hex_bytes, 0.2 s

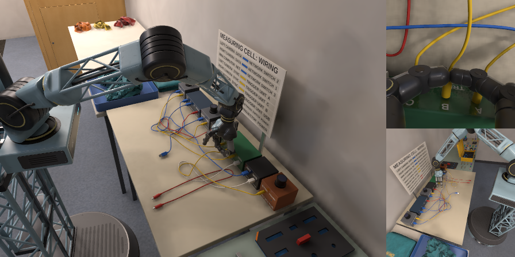R 140 868 932, -8 100 -5, -51 0 86, 0, tips 0 -13 159, 30 95 176, 0 7 161, -30 95 176. Base. Camera 909, 1 62 79, 100 -1 0

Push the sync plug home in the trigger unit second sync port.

7C87F87F5800800800FFF800800800800800800800800800800800800800800800
